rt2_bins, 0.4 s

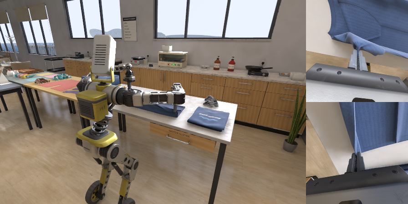R 451 -373 890, 0 0 -100, 100 -1 0, 3. L 482 130 1002, -1 0 -100, 0 -100 0, 4. Base. Camera -684 -803 1448, 81 46 -37, 50 -87 1

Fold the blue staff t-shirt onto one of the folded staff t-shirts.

0 138 127 125 128 128 128 251 163 128 106 128 128 128 252 128 128 128
